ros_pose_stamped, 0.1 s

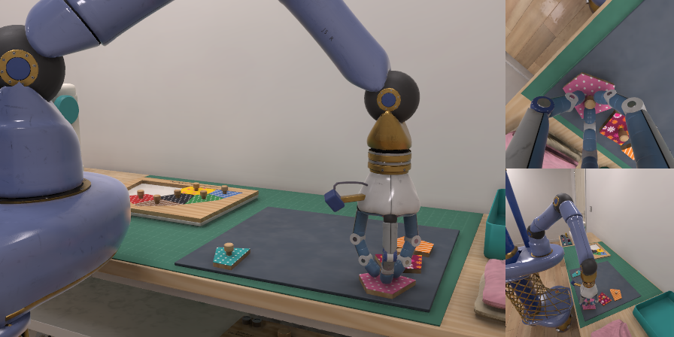R 298 -445 33, 0 -1 -100, 94 33 0, 16, tips 0 -17 146, 13 8 147, -14 8 147. Base. Camera -479 -627 346, 87 45 -20, 46 -89 -1
pose: {position: {x: 0.2981, y: -0.4455, z: 0.0327}, orientation: {x: 0.578, y: 0.816, z: -0.002, w: 0.003}}
gripper: {position: 0.0161}
thumb: {thumb_x: 0.0000, thumb_y: -0.0168, thumb_z: 0.1463}
index: {index_x: 0.0132, index_y: 0.0078, index_z: 0.1468}
middle: {middle_x: -0.0139, middle_y: 0.0079, middle_z: 0.1468}
base: {forward: 0.0000, left: 0.0000, turn_left: 0.000}

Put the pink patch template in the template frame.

pose: {position: {x: 0.2981, y: -0.4455, z: 0.0327}, orientation: {x: 0.578, y: 0.816, z: -0.003, w: 0.003}}
gripper: {position: 0.0000}
thumb: {thumb_x: 0.0000, thumb_y: -0.0133, thumb_z: 0.1463}
index: {index_x: 0.0105, index_y: 0.0062, index_z: 0.1464}
middle: {middle_x: -0.0124, middle_y: 0.0071, middle_z: 0.1465}
